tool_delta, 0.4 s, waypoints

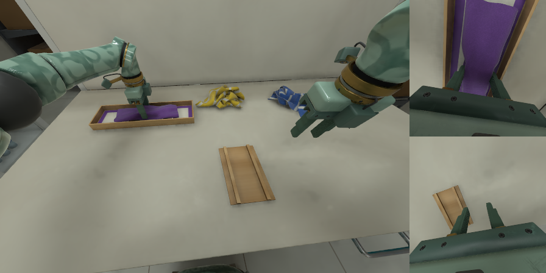R 240 237 223, -2 99 17, 100 2 0, 39. L -244 359 456, 0 100 0, -10 0 99, 54. Base. Head -6 49. Camera 1184, 0 75 66, 100 0 0

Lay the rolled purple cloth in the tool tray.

R500500500 L499498502501499500514 B500500500
